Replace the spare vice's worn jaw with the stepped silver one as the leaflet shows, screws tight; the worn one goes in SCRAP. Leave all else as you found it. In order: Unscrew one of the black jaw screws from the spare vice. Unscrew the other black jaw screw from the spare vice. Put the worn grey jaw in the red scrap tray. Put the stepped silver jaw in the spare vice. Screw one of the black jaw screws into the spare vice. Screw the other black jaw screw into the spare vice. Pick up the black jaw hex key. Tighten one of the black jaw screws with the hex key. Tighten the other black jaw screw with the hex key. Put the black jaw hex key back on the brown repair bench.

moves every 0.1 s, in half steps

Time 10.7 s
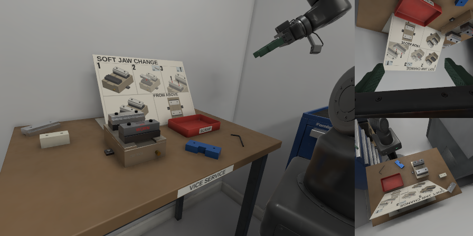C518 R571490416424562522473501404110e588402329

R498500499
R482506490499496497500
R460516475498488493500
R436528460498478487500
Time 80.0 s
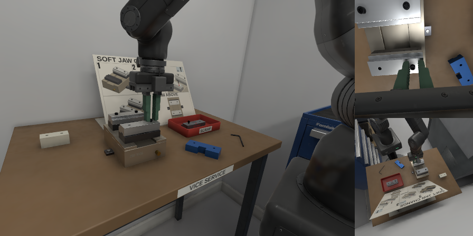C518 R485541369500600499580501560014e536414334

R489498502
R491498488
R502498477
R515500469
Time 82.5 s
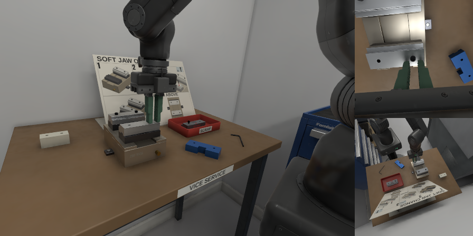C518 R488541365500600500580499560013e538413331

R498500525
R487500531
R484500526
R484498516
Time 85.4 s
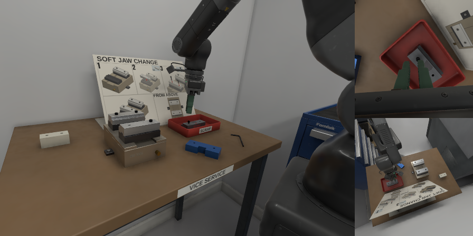C518 R515547416496600504495495600013e544419360

R513522511
R505508504498498499500
hold
hold
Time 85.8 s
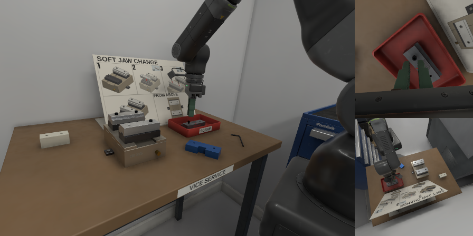C518 R518551418500600500490500600013e543422364

hold
hold
hold
R499498497
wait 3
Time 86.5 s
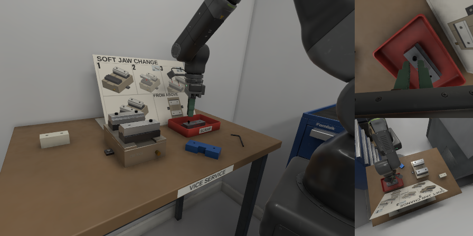C518 R517551418500600500490500600013e543422364

R503514499500500500508
R502528501
R500534500
R500530500
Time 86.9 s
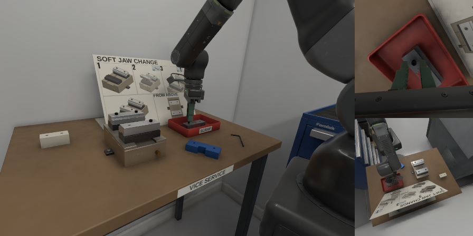C518 R517557418500600500490500600021e541424366

R501518498
hold
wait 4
R503498499500500500478
hold
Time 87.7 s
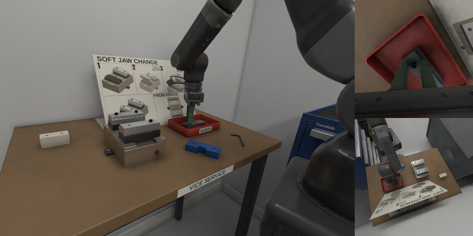C518 R517558418500600500490500600021e540426368

hold
hold
hold
hold
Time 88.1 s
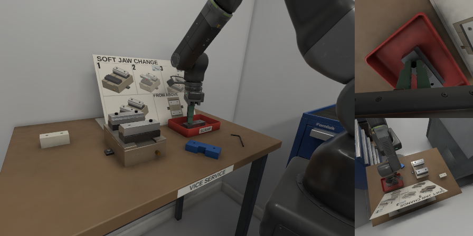C518 R518558418500600500490500600008e540425368

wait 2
R501478498
R499452496
R493428485500494500500
R481416470500484500500
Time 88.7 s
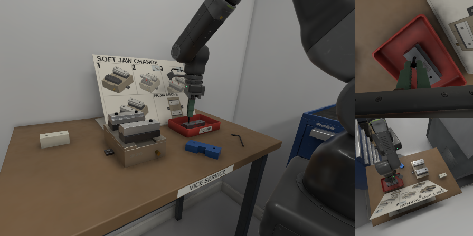C518 R517550417500600500489500599008e543421363

R463420449500474500500
R451434430500466500500
R445446417500458500500
R441452414500454500500
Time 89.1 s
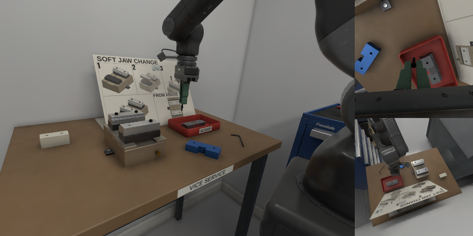C518 R507535404500600500465500594008e547413348

R438464410500450500500
R437476408498448499500
R436488405498450499500
R435496407499450502500
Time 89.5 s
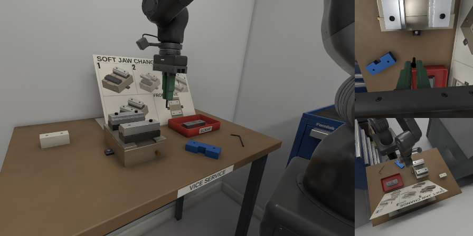C518 R494529384501600500434500575008e545411337

R435500407499452502500
R435500407497458501500
R441500414497466501500
R450502425499474502500
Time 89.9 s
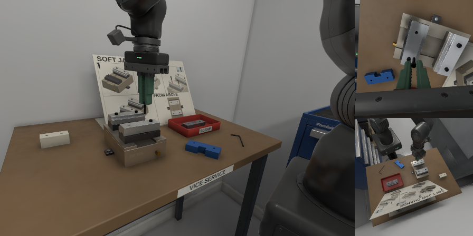C518 R480529365501600500414500550008e541411329

R466512448499484502500
R481522470500492500500
R493518489
hold
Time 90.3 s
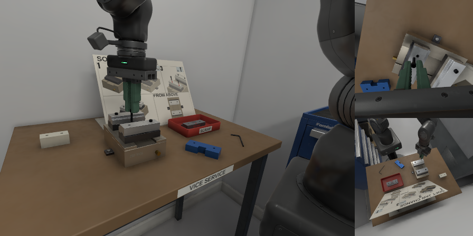C518 R475533357501600501410500543008e537413326

hold
R502498501
hold
R494502504
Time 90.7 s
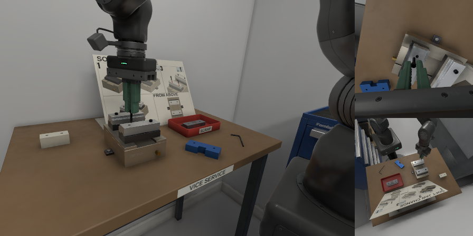C518 R474533357500600500410500543008e537413326

R491506507
R494508506
R499506502
R502504501
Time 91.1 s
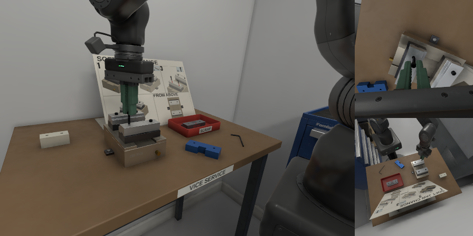C518 R473535358500600500410500543008e534414327

R503504499
R503504499
R503504499
R502502501
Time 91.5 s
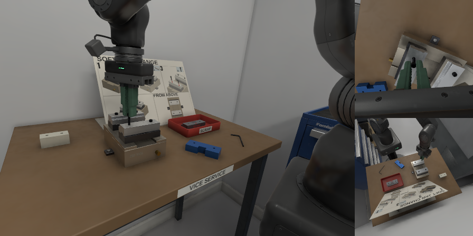C518 R473536358500600500410500543008e534414327

hold
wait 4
R504498501
hold
hold
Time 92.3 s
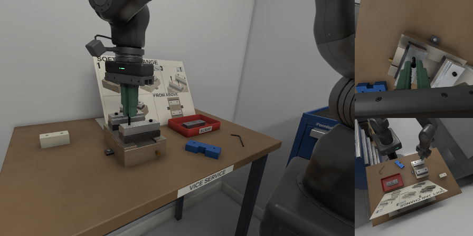C518 R473536358500600500410500543008e534414327

hold
R503506499
R501514496
R501516496
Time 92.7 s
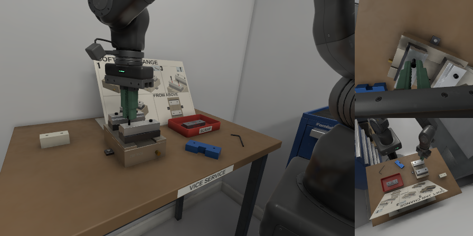C518 R473538358500600500410500543008e533415328

R503512497
R503510499
R502508501
R502506501
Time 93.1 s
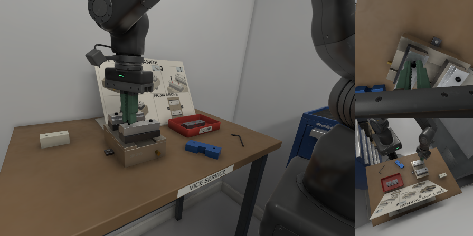C518 R473540358500600500410500543008e531416328

R503504499
R503504497
hold
hold
R505502498498544499500
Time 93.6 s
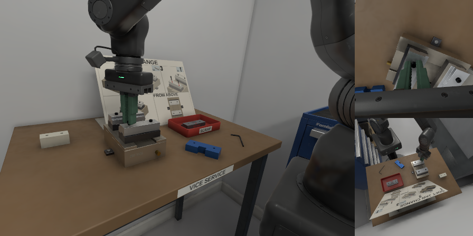C518 R473541358500600501410500544008e531416328

R505502498497590501500
R506502496500610500500
R504502495500612500500
R504502495498614499500
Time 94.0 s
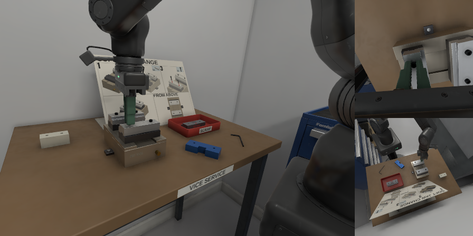C518 R473541358500600501461499592008e531416328

R502502494498614499500
R502502494498612499500
R502502494498612499500
R500502494500612500500
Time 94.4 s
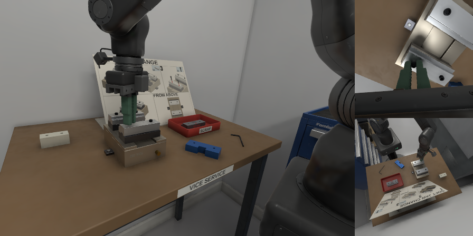C518 R473541357500600500542500591008e531416328

R499502496500606500500
R501502496497568501500
R501502496497526501500
hold
